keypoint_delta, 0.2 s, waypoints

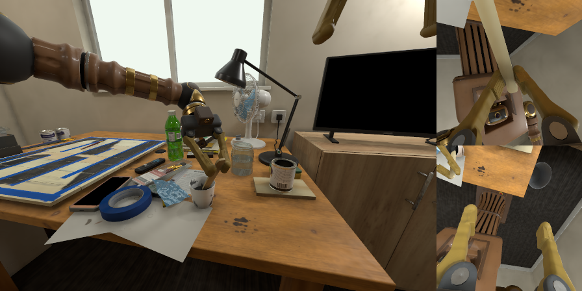R 185 -79 201, 0 100 0, 98 0 -19, 100. L -2 123 255, 36 61 -71, 89 0 45, 14. Camera 268, 0 30 95, 100 0 0

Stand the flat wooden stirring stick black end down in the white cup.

R500500500500500500500500500 L502503495490507502504507509
